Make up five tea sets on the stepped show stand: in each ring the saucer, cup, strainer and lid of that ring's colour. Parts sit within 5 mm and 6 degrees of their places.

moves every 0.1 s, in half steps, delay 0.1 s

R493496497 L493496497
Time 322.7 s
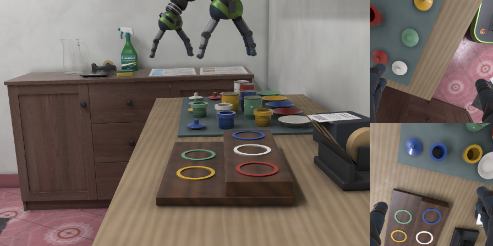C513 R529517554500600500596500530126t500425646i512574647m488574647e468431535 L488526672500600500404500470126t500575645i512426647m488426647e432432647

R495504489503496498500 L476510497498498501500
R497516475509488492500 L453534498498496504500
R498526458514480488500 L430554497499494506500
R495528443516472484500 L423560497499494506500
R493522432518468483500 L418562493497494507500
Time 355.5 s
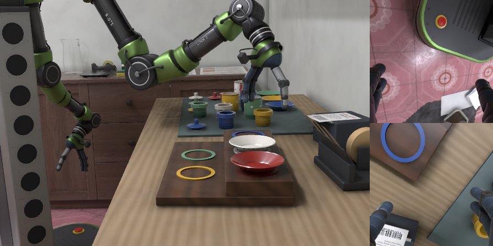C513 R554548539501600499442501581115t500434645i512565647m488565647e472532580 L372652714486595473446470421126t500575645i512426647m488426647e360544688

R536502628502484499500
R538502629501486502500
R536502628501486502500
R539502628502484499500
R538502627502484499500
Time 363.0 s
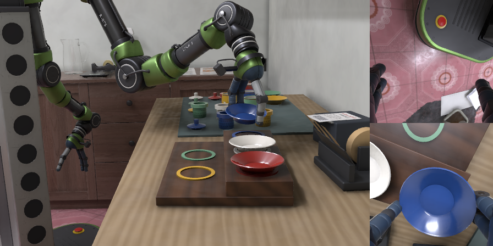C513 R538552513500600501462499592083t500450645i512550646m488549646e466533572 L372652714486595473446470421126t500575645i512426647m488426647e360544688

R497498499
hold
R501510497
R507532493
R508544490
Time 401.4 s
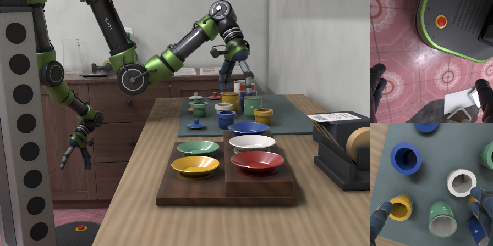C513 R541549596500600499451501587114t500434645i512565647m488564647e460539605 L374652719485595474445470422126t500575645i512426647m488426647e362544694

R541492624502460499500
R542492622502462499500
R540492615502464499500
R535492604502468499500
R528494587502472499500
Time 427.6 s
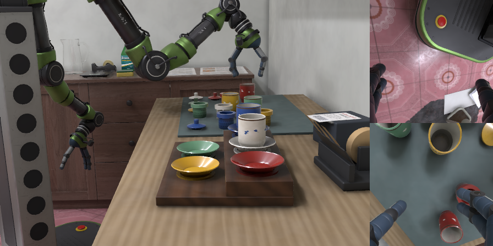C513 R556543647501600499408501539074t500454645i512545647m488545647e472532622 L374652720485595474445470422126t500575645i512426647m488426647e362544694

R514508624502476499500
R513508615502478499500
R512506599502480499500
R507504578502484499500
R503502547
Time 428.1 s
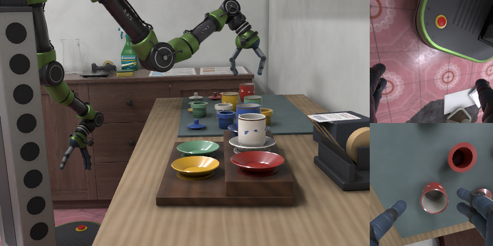C513 R560546673500600500403501523074t500454645i512545647m488545647e476526633 L374652720485595474445470422126t500575645i512426647m488426647e362544694

R502500521
hold
hold
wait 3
R498500497
R499500496
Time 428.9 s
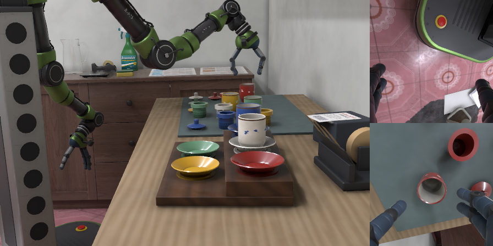C513 R560546678501600500402501521074t500454645i512545647m488545647e477524636 L374652720485595474445470422126t500575645i512426647m488426647e362544694

hold
hold
hold
R497522499
R497546499499500503500
R497562499
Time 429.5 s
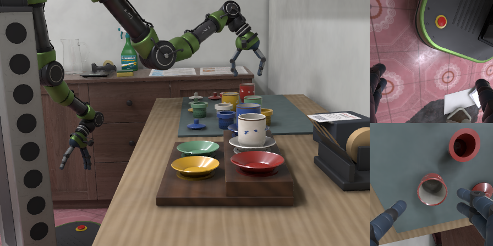C513 R560548677501600500402501521074t500454645i512545647m488545647e477524635 L374652720485595474445470422126t500575645i512426647m488426647e362544694

R499558498
R499544498
R497530499
R497516499
hold
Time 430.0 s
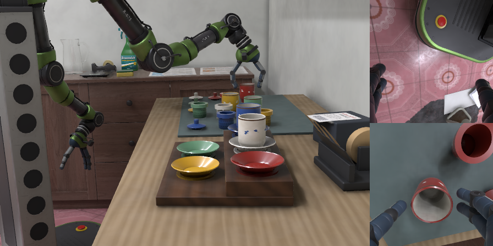C513 R560559677499600500402499521074t500454645i512545647m488545647e475526634 L374652720485595474445470422126t500575645i512426647m488426647e362544694

hold
hold
Rt500505500i500496500m500496500
Rt500512500i500488500m500488500
Rt500512500m500488500
Rt500506500i500489500m500489500
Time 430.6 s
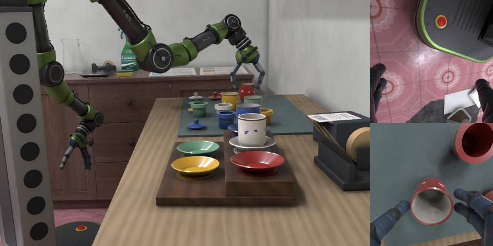C513 R560560677500600500402500521065t500459645i512541647m488541647e474527633 L374652720485595474445470422126t500575645i512426647m488426647e362544694

Rt500503499i500498499m500498499
Rt500509498i500495499m500496499
Rt500515497i500491498m500492498
R499498498i500490498m500491498
R499494498t500515497i500487498m500487498
R498476494t500515497
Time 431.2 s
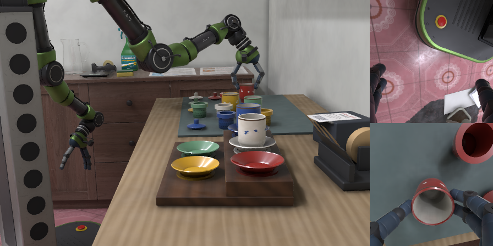C513 R560560677500600500402500521050t500467645i512535647m488534646e474527633 L374652720485595474445470422126t500575645i512426647m488426647e362544694

R497452488
R494430470500504500500
R491418448499510498500
R488422419500514500500
R487432395500518500500
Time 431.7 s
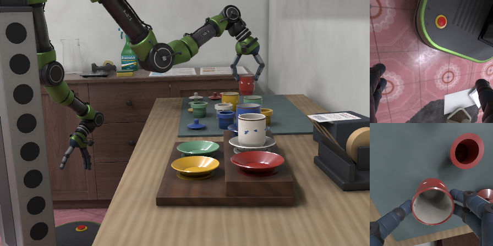C513 R560551674500600500402500522050t500467645i512534647m488533646e475526633 L374652720485595474445470422126t500575645i512426647m488426647e362544694

R485448382500520500500
R485462375500520500500
R481474370498522501500
R483480369498522501500
R482484367498522501500
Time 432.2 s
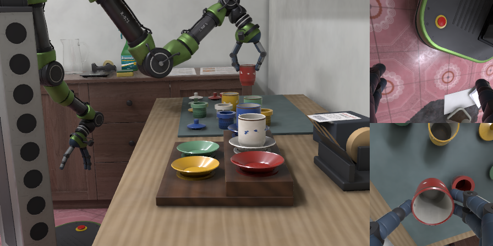C513 R557539650501600501406500535050t500467645i512534647m488533646e474530623 L374652719485595474445470422126t500575645i512426647m488426647e362544694

R483484369500522500500
R482486367498522501500
R483486369498522501500
R481486370498522501500
R481484370500522500500
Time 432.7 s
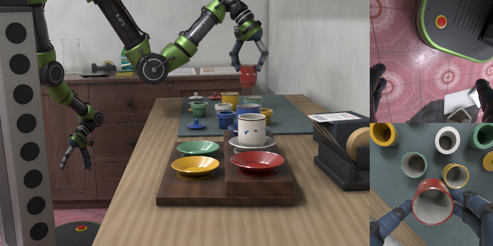C513 R553535618500600500415500552050t500467645i512534647m488533646e472533612 L374652719485595474445470422126t500575645i512426647m488426647e362544694

R483484369499522498500
R483486369498522501500
R481486370498522501500
R481486370498522501500
R481486370499522498500
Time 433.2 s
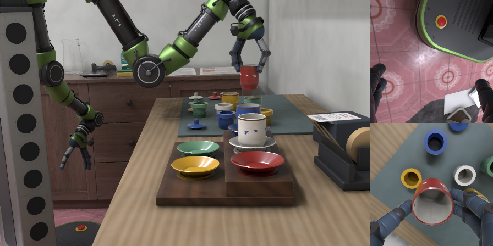C513 R550532589500600501425500566050t500467645i512534647m488533646e472534601 L374652719485595474445470422126t500575645i512426647m488426647e362544694

R483484369499522498500
R481484370499522498500
R481484370498522501500
R481486370498522501500
R481484370498522501500
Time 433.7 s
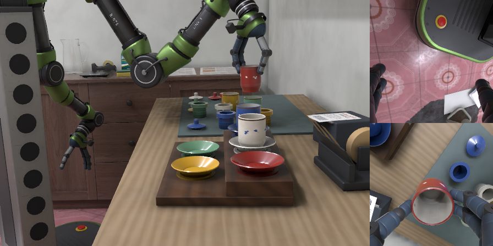C513 R547530562501600501436500577050t500467645i512534647m488533646e474532590 L374652719485595474445470422126t500575645i512426647m488426647e362544694

R481484370499524498500
R481484370499524498500
R481484370499522498500
R481484370500522500500
R481484370498522501500
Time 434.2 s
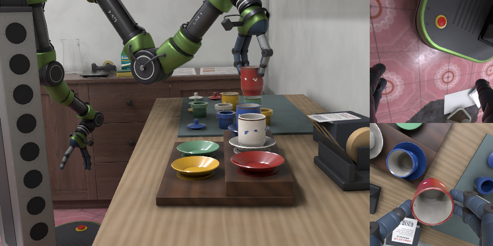C513 R543527530500600501452500588050t500467645i512534647m488533646e477527576 L374652719485595474445470422126t500575645i512426647m488426647e362544694

R481484370497522499500
R481484370497522499500
R481484370499522498500
R481484370499522498500
R480484371499522498500
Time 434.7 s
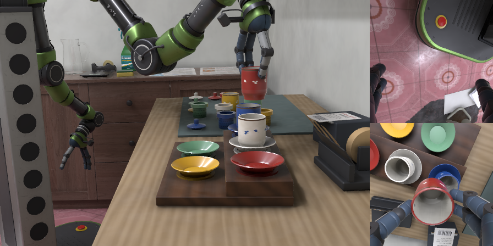C513 R540524500500600500468500595050t500467645i512534647m488533646e480518561 L374652719485595474445470422126t500575645i512426647m488426647e362544694

R481488370499522498500
R481494370497522499500
R482504372497522499500
R482518374497522499500
R484540388499520498500
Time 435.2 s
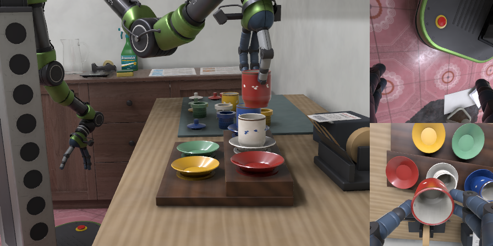C513 R537523474500600501483499599050t500467645i512534647m488533646e481504545 L374652719485595474445470422126t500575645i512426647m488426647e362544694

R486558408499516498500
R490568439
R495564467497506499500
R499544488
R501520497
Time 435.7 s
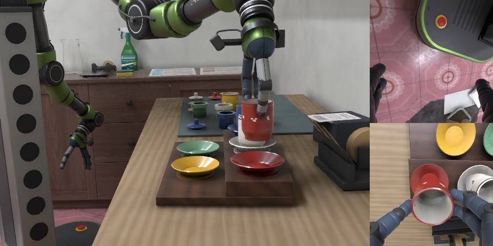C513 R534535452500600501495499600050t500467645i512534647m488533646e481494536 L374652719485595474445470422126t500575645i512426647m488426647e362544694

hold
hold
hold
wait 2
R497496502
R496496505
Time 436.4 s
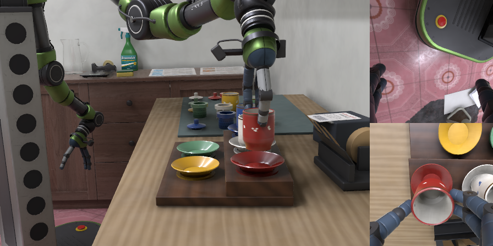C513 R535538452500600500496500600050t500467645i512534647m488533646e481494537 L374652719485595474445470422126t500575645i512426647m488426647e362544694

hold
hold
hold
R498520497
R497540495
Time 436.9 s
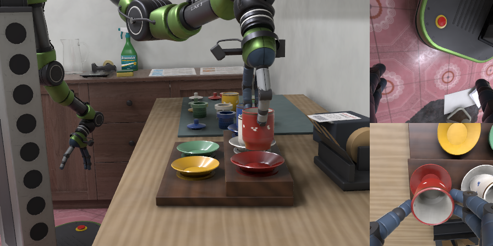C513 R534538452500600500496500600050t500467645i512534647m488533646e480495537 L374652719485595474445470422126t500575645i512426647m488426647e362544694

R495548496
R497540499
R497528499
R497516502
hold
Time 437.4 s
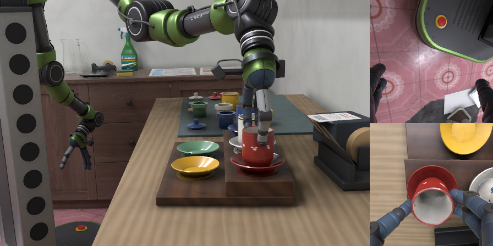C513 R534547451500600500496500600050t500467645i512534647m488533646e480495537 L374652719485595474445470422126t500575645i512426647m488426647e362544694

hold
R498500501t500514498
R498502501t500507499i500494499m500494499
Rt500500499i500501500m500501500
Rt500499500i500502500m500502500
Rt500498500i500503500m500503500
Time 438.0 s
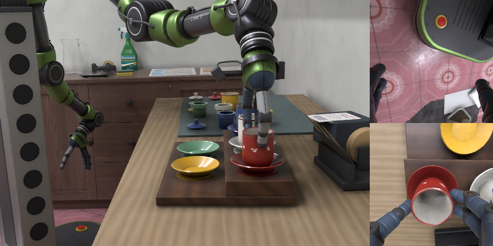C513 R534548451500600500496500600052t500466645i512535647m488534646e480495537 L374652719485595474445470422126t500575645i512426647m488426647e362544694

Rt500497500i500504500m500504500
Rt500491500i500508500m500508500
Rt500489500i500508500m500508500
Rt500492500m500506500
hold
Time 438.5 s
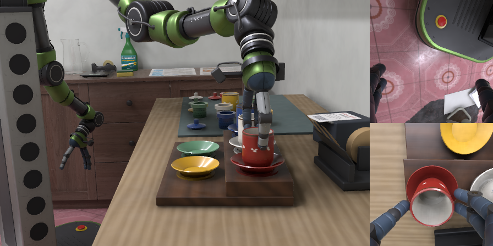C513 R534548452500600500496500600068t500457645i512542647m488542647e480495537 L374652719485595474445470422126t500575645i512426647m488426647e362544694

R497496499
R497484502m500501500
R497462507500498500500t500500501
R499442523500496500500
R498428547500492500500
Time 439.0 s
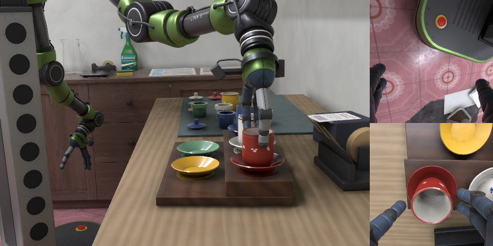C513 R534546452500600500496500600074t500454645i512545647m488544646e480496537 L374652719485595474445470422126t500575645i512426647m488426647e362544694

R500432578500486500500
R501446604501482502500
R502466620501480502500
R502482627503478501500
R502496630503478501500
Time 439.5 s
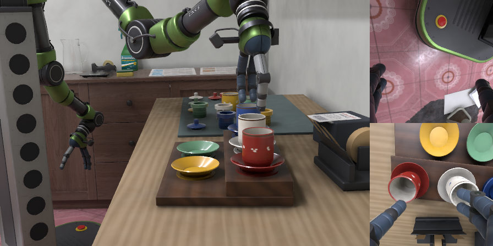C513 R535533469500600499485501599074t500454646i512545647m488545646e478508547 L374652719485595474445470422126t500575645i512426647m488426647e362544694

R502504630503478501500
R502510630503478501500
R502512630501476502500
R502512630501476502500
R500512631501478502500
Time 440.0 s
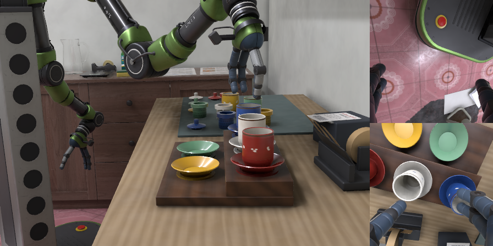C513 R535534498500600499469501595074t500454646i512545647m488545646e474523563 L374652719485595474445470422126t500575645i512426647m488426647e362544694

R500512631503478501500
R502514630502478499500
R502514630503478501500
R502512630503478501500
R502510630503478501500
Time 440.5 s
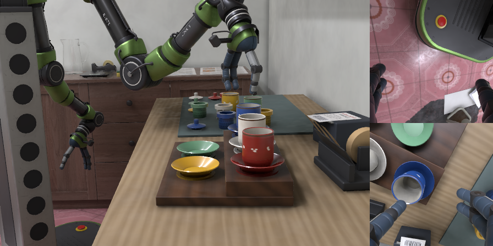C513 R536537527500600499453501588074t500454646i512545647m488545646e468532578 L374652719485595474445470422126t500575645i512426647m488426647e362544694

R502510630502476499500
R500512628500478500500
R500512628500478500500
R500512628501478502500
R502512630503478501500
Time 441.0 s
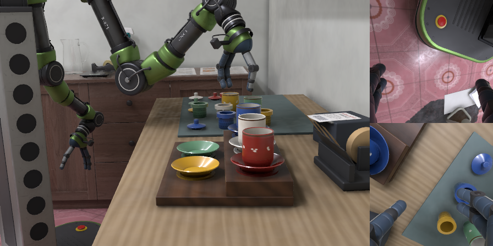C513 R537540556500600499438501579074t500454646i512545647m488545646e462538591 L374652719485595474445470422126t500575645i512426647m488426647e362544694

R503512629503478501500
R502512627502478499500
R500510628502478499500
R500510628502476499500
R500512628503478501500
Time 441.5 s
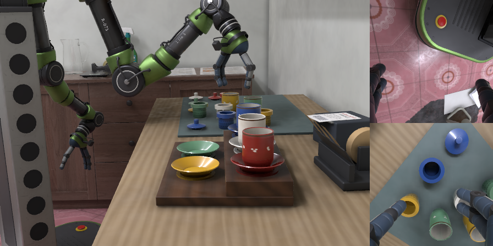C513 R537543585500600499426501567074t500454646i512545647m488545646e457540601 L374652719485595474445470422126t500575645i512426647m488426647e362544694

R502512627501478502500
R501512625501478502500
R502510620502478499500
R500510607502482499500
R500508589502484499500
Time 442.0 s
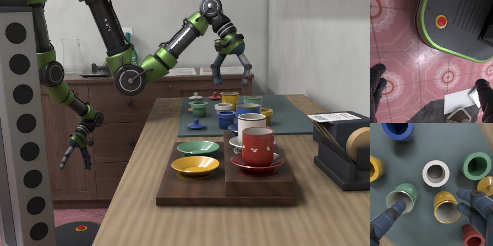C513 R538545613500600499415500553074t500454646i512545647m488545646e455541608 L374652719485595474445470422126t500575645i512426647m488426647e362544694

R500504560
hold
R500500510503498501500
R498500501
hold
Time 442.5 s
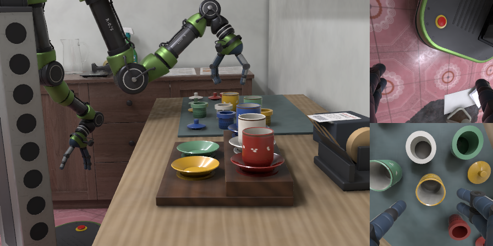C513 R538547626500600500412500547074t500454646i512545647m488545646e456540611 L374652720485595474445470422126t500575645i512426647m488426647e362544694

hold
hold
R499498498
R498498497
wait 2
R499500498
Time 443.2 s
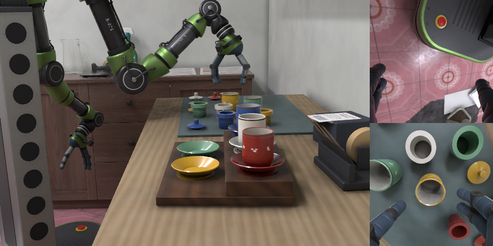C513 R538547626500600500411500546074t500454646i512545647m488545646e456540611 L374652719485595474445470422126t500575645i512426647m488426647e362544694

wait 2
R502520499499500498500
R502542499
R502556499
R499556498
R499544498
